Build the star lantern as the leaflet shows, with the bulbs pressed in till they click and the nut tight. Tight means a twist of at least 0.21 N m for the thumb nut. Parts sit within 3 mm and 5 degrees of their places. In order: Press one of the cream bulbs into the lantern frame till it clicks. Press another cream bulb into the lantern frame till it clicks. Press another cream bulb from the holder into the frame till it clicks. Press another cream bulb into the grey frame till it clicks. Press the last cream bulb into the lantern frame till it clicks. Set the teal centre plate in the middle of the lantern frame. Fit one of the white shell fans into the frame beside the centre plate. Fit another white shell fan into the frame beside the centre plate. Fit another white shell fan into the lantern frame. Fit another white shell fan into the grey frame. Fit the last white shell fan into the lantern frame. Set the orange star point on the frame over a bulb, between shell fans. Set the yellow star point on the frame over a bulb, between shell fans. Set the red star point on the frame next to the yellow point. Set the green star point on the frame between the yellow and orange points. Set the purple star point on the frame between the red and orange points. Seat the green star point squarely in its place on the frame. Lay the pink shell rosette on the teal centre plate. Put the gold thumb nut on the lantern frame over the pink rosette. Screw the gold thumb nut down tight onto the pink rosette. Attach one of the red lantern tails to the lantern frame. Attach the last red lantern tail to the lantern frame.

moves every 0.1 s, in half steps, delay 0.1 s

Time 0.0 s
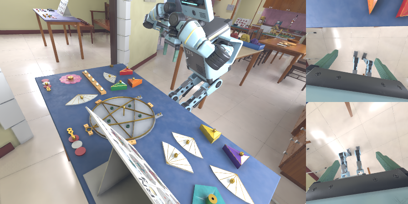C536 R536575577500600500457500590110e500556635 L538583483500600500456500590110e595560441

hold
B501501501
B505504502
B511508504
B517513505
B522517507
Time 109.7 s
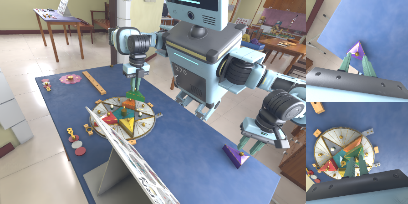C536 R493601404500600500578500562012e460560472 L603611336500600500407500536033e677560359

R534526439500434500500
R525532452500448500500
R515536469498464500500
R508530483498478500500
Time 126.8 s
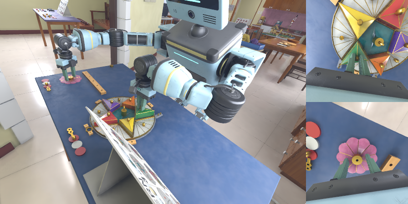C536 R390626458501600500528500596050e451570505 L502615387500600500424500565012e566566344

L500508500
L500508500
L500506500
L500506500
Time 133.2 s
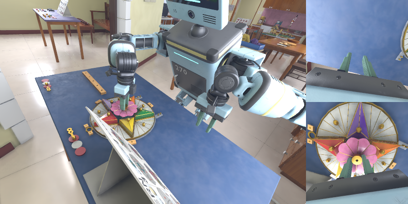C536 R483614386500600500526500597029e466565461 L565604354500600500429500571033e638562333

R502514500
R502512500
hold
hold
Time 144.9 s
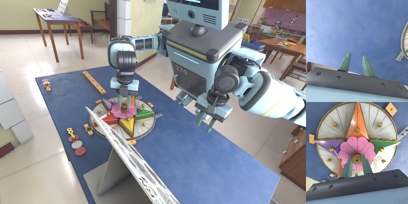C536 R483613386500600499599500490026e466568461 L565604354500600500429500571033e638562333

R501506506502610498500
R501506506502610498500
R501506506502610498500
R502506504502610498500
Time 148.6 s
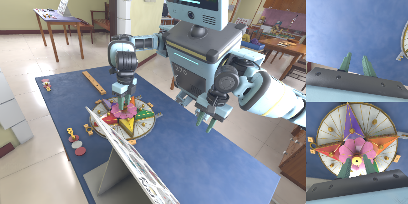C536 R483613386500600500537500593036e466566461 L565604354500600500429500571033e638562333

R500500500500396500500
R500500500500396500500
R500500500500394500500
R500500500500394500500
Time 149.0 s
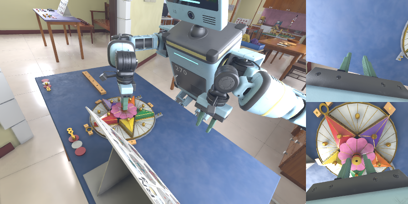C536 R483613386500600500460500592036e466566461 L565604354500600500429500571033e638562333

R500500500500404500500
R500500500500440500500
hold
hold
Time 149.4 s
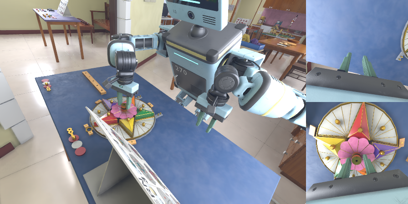C536 R483613386501600500412500547036e466566461 L565604354500600500429500571033e638562333

hold
R500500500500500502464
hold
R500500500500500500500
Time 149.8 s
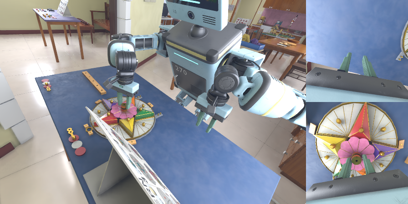C536 R483613386500600500411500546027e466565461 L565604354500600500429500571033e638562333

hold
R498500500500524500500
R498498500500568500500
R498498500500596500500
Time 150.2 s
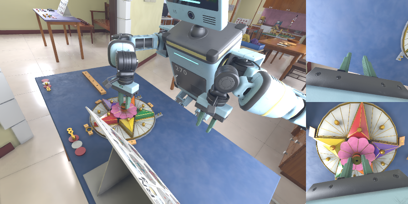C536 R483613386500600500419500559026e466565461 L565604354500600500429500571033e638562333

R498498500500604500500
R498500500500606500500
R498500500500608500500
R498500502500608500500
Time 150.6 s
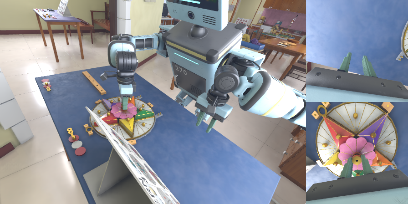C536 R483613386500600500485500599026e466566461 L565604354500600500429500571033e638562333

R498500502500606500500
R498500502500606500500
R498500502500606500500
R498500504500606500500
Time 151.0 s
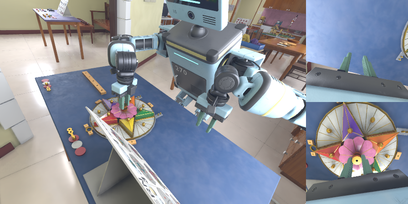C536 R483613386500600500561500580026e466567461 L565604354500600500429500571033e638562333

R498500504500606500500
R498500504500606500500
R500500504500606500500
R500500504500606500500
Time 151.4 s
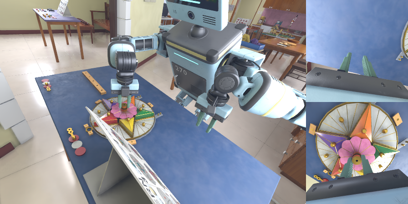C536 R483613386500600500599500511026e466568461 L565604354500600500429500571033e638562333

R500500504500608500500
R500500504502606500500
R500500504502604500500
R502500504500606500500
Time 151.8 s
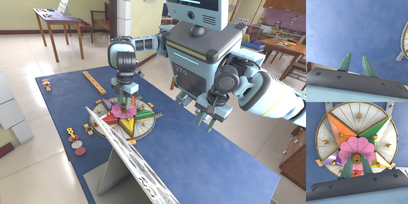C536 R482613386500600500577500436026e466569461 L565604354500600500429500571033e638562333

R502500504500608500500
R502500504502606498500
R502500502500606498500e500500500
R502500502500606500500
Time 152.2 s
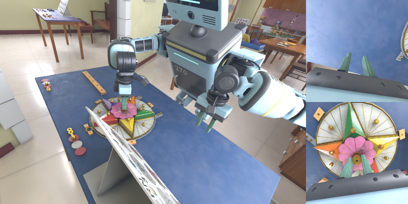C536 R482613386500600500507500400026e466570461 L565604354500600500429500571033e638562333

R502500502500606500500
R502500502500606500500
R502500502500606500500
R500500502500582500500
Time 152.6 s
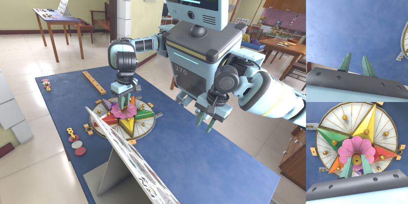C536 R482613386500600500433500426026e467571461 L565604354500600500429500571033e638562333

R500500500500540500500
hold
hold
R500500500500498500514
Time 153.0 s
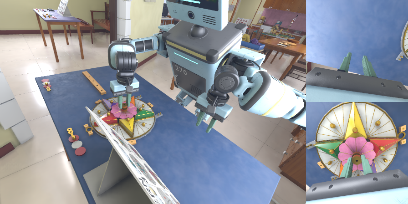C536 R482613386500600500415500447026e467572461 L565604354500600500429500571033e638562333

R500500500500500500510
hold
hold
R500500500500492500500
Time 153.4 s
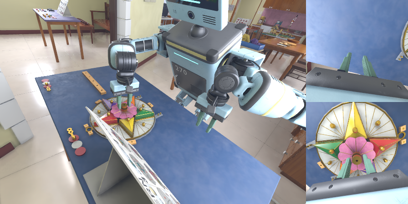C536 R482613386500600500415500447036e467572461 L565604354500600500429500571033e638562333

R500500500500454500500
R500500500500416500500
R500500500500398500500
R500500502500396500500
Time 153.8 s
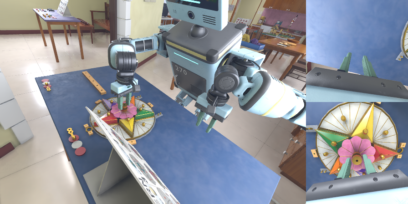C536 R482613386500600500445500416036e467571461 L565604354500600500429500571033e638562333

R500500502500394500500
R500498500500394500500
R502498500500396500500
R502500500500396500500
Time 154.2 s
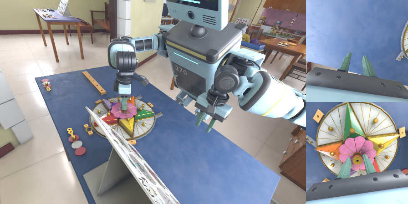C536 R483613387500600500523500403036e466570461 L565604354500600500429500571033e638562333

R500502500500394500500
R498500500500394500500
R500500500500396500500
R500500500500396500500
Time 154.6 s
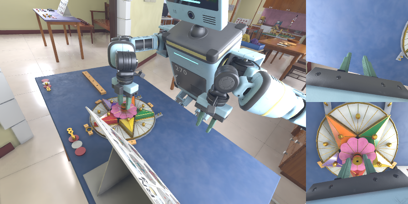C536 R483613387500600500586500449036e466568461 L565604354500600500429500571033e638562333

R500500500500396500500
R500500500500396500500
R500500500500396500500
R498500500500396500500
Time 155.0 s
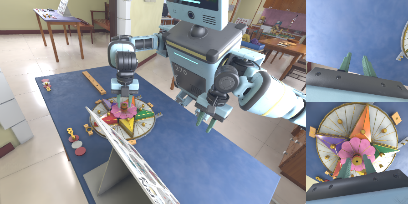C536 R483613387500600500596500526036e466567461 L565604354500600500429500571033e638562333

R498500500500394500500
R500500500500396500500
R500500500500396500500
R500500500500394500500
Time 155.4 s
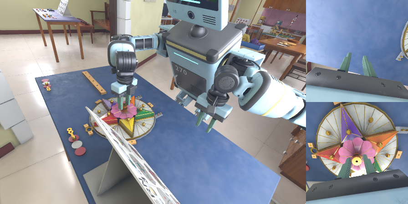C536 R482613387500600500548500588036e466567462 L565604354500600500429500571033e638562333

R500500500500394500500
R502500500500396500500
R502500500500396500500
R500500500500396500500
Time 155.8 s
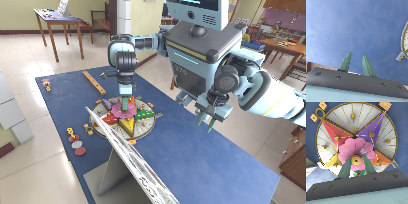C536 R483613387500600500470500595036e466566462 L565604354500600500429500571033e638562333

R500500498500394500500
R500502498500402500500
R500500500502440500500
hold
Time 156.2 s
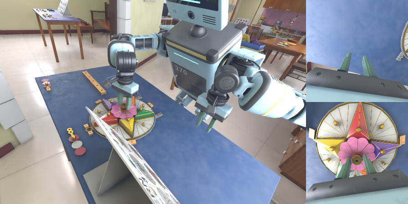C536 R483614386500600500414500550036e466566462 L565604354500600500429500571033e638562333

R500500500500496500500
hold
hold
R500500500500502500464
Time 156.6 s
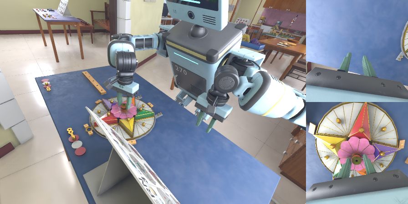C536 R483613387500600500411500546036e466565461 L565604354500600500429500571033e638562333

hold
hold
hold
R498500500500508500500
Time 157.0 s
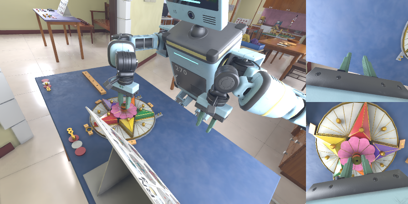C536 R483613386500600500412500547026e466566461 L565604354500600500429500571033e638562333

R498500500500544500500
R498500500500584500500
R498500500500602500500
R498500500500606500500
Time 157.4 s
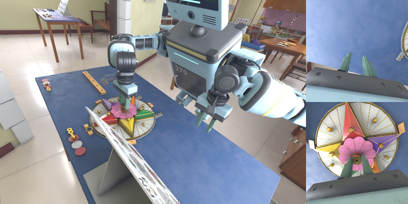C536 R483613386500600500439500579026e466566461 L565604354500600500429500571033e638562333

R498500500500606500500
R498500500500606500500
R498500500500606500500
R498498502500606500500
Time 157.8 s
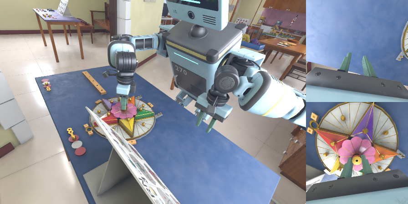C536 R483614386500600500515500599026e466567461 L565604354500600500429500571033e638562333

R498498502500608500500
R498498502500606500500
R498498502500606500500
R498498502500608500500
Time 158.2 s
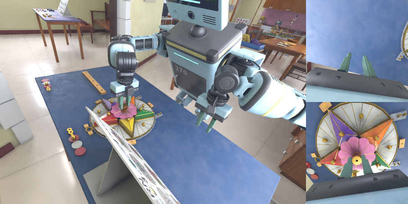C536 R483614386500600500582500558026e466567461 L565604354500600500429500571033e638562333

R500498504500606500500
R500498504500606500500
R500498504502606500500
R500498504502606500500
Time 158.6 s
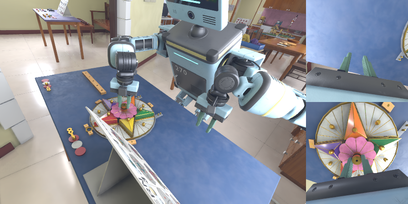C536 R483614386500600500598500481026e466568461 L565604354500600500429500571033e638562333

R500498502500608500500
R500498502500608500500
R502498502500606500500
R502498502500604500500
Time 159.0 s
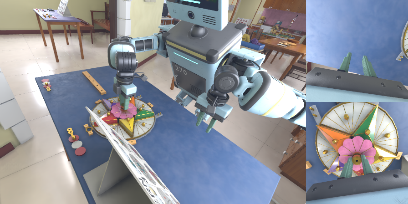C536 R482614386499600500553500415026e466569461 L565604354500600500429500571033e638562333

R502498502500606500500
R502498502500606500500e500500502
R502498502500604500500e500498500
R502498500500604500500
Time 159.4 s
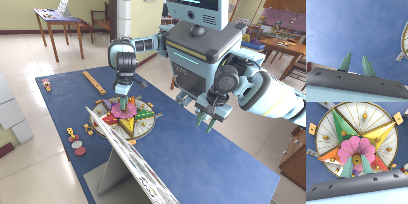C536 R482614386500600500476500403026e467570461 L565604354500600500429500571033e638562333

R502498500500606500500
R502498500500598500500
R500498500500560500500
hold
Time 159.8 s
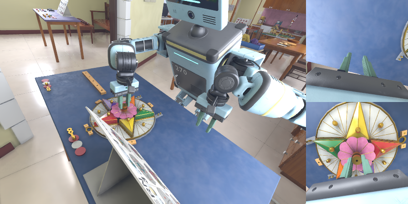C536 R482614386500600501417500444026e467571461 L565604354500600500429500571033e638562333

R500498500500504500500
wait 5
R500496500
hold
hold
R500496498500500500515
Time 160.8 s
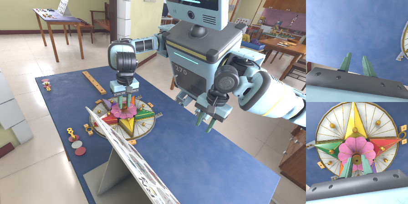C536 R482614387500600501415500448026e467572461 L565604354500600500429500571033e638562333

R500496498500500500510
hold
hold
R502502502500476500500
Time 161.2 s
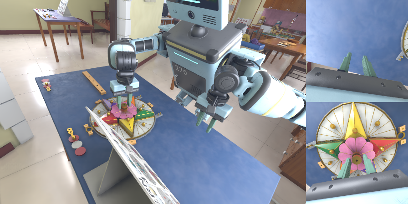C536 R482613386500600500415500448036e467571460 L565604354500600500429500571033e638562333

R502502502500432500500
R500500500500404500500
R500500500500398500500
R498502500500396500500
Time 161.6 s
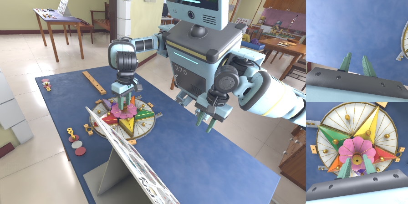C536 R483613386500600500454500411036e467571461 L565604354500600500429500571033e638562333

R498500500500394500500
R500500500500394500500
R500500500500396500500
R500500500500394500500
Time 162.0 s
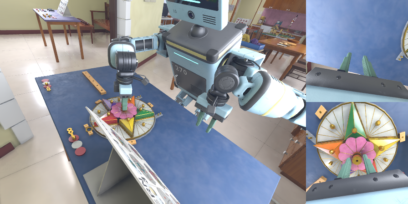C536 R483613386500600500532500405036e466569461 L565604354500600500429500571033e638562333

R500500502500396500500
R500500502500396500500
R500500500500396500500
R500500498500394500500
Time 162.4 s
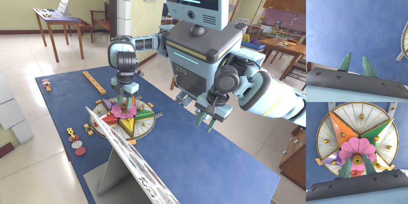C536 R482613387500600500590500457036e466568461 L565604354500600500429500571033e638562333

R500500498500396500500
R500500500500396500500
R500500500500394500500
R500500500500394500500
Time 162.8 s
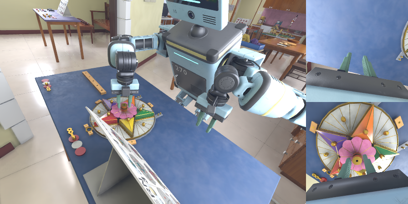C536 R483613386500600500593500535036e466567461 L565604354500600500429500571033e638562333

R500500502500394500500
R500500502500396500500
R500500500500396500500
R500498498500396500500
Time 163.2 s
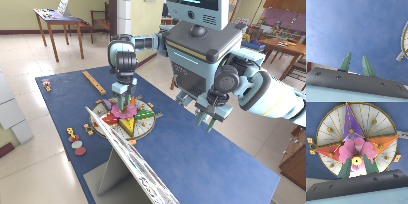C536 R483613387500600500539500592036e466566462 L565604354500600500429500571033e638562333

R500500498500396500500
R500500500502394500500
R500500500502394500500
R502500500500394500500
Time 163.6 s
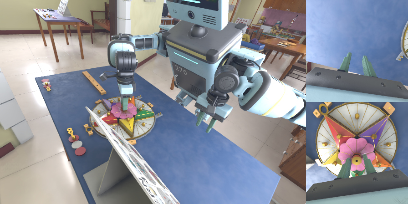C536 R482613386500600500460500592036e466566461 L565604354500600500429500571033e638562333

R500500500500396500500
R500500500500420500500
R500500500500462500500
hold
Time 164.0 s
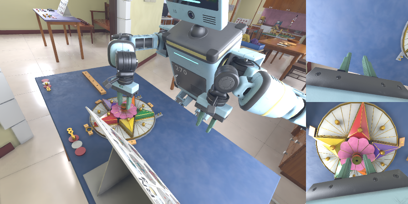C536 R483613386500600500412500548036e466565461 L565604354500600500429500571033e638562333

hold
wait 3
R500502500
hold
hold
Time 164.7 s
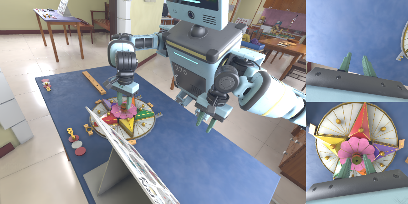C536 R483613386500600500412500547036e466565461 L565604354500600500429500571033e638562333

hold
R500500500500500500464
hold
hold
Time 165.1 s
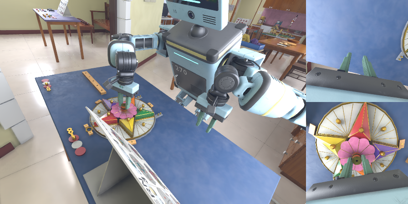C536 R483614386500600500412500547027e466565461 L565604354500600500429500571033e638562333

hold
R500500500500524500500
R500500500500566500500
R498500500500594500500
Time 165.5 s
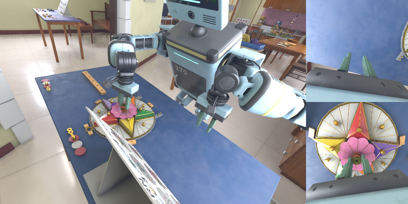C536 R483614386500600500420500560026e466565461 L565604354500600500429500571033e638562333

R498500500500604500500
R498500500500606500500
R498500500500604500500
R498500500500606500500
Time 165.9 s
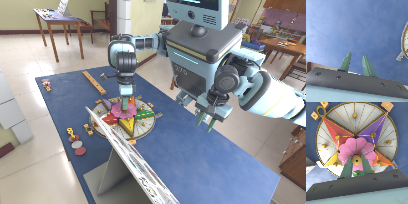C536 R483614386500600500485500599026e466566461 L565604354500600500429500571033e638562333

R498500500500606500500
R500500500500606500500
R500500502500606500500
R500500502500604500500
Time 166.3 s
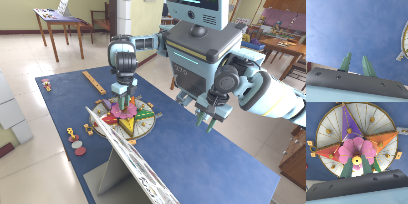C536 R483614386500600500562500579026e466567461 L565604354500600500429500571033e638562333

R500500502500604500500
R500500502500606500500
R500500502500606500500
R500500502500604500500
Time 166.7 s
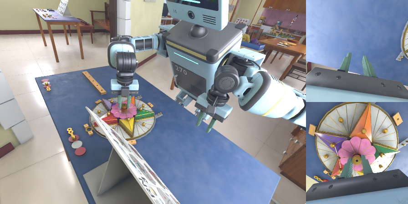C536 R483614386500600500600500510026e466568461 L565604354500600500429500571033e638562333

R500500502500604500500
R500500502500606500500
R500500502500604500500
R500500502500604500500
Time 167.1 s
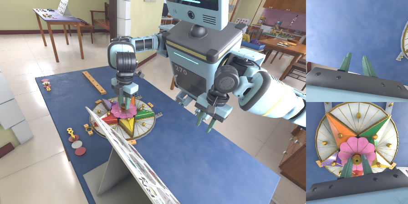C536 R482614386500600500576500435026e466569461 L565604354500600500429500571033e638562333

R500500504500604500500
R500500502500604500500
R500500502500606500500
R500500502500606500500
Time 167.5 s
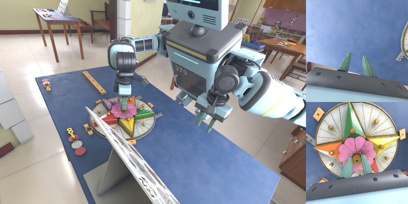C536 R482614386500600500506500400026e466570461 L565604354500600500429500571033e638562333

R500500502500604500500e500500500
R500500502500604500500
R500500502500604500500
R500500502500580500500
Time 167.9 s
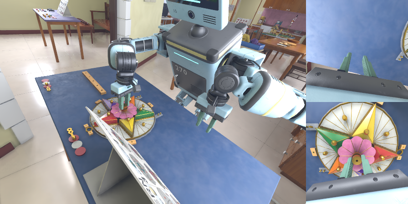C536 R482614386500600500433500426026e467571461 L565604354500600500429500571033e638562333

R500500502500538500500
hold
hold
R500500502500500500514
